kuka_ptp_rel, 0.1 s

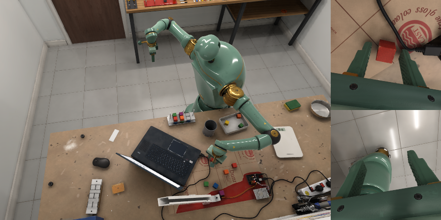R joints 139 88 -98 128 -126 136 8, 398 -392 912, 0 0 -100, -29 -96 0, 68. L joints 119 100 -104 121 120 -106 -104, 390 477 783, 0 0 -100, 36 -93 0, 46. Torso joints 141. Base. Camera 846 709 2036, -24 -47 -85, -89 45 0

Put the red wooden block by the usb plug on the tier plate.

L: PTP_REL {A1 -0.04, A2 -0.14, A3 -0.02, A4 -0.12, A5 -0.02, A6 0.09, A7 -0.03}
L: GRIP(1.8)
